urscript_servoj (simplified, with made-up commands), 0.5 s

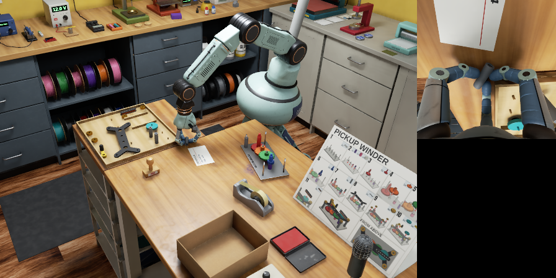R joints 114 60 77 12 48 31, -287 -561 801, 0 -1 -100, -89 -45 1, 18, tips 0 -21 133, 11 7 133, -14 8 133. Torso joints 233. Base. Camera 481 -1831 1824, -38 74 -56, 89 46 1
servoj([1.9836, 1.0394, 1.3363, 0.2113, 0.8314, 0.5485])
rq_move(223)
set_thumb([0.000, -0.021, 0.133])
set_index([0.011, 0.007, 0.133])
set_middle([-0.014, 0.008, 0.133])
set_torso([0.233])
set_base([0.000, 0.000, 0.0000])

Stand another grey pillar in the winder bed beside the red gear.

servoj([1.9852, 1.0271, 1.3378, 0.2090, 0.8422, 0.5501])
rq_move(255)
set_thumb([0.000, -0.016, 0.131])
set_index([0.007, 0.004, 0.130])
set_middle([-0.009, 0.005, 0.129])
